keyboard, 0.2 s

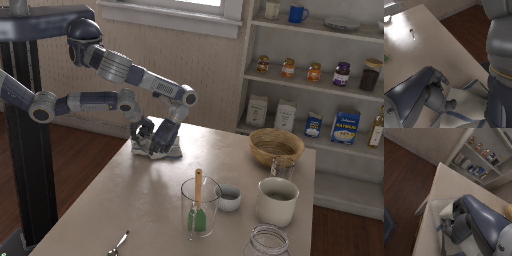R -149 885 1482, -5 100 -7, 56 9 82, 0, tips 18 38 106, 19 51 108, 6 45 62, -10 43 56, -22 42 51. L -76 847 1375, -24 91 34, 36 -24 90, 26, tips 15 -18 124, 15 -76 126, 6 -44 74, -10 -40 66, -22 -39 59. Camera 904, 4 48 88, 100 -7 0

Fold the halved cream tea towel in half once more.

L> a4 f14 w3 k5 q1 j1
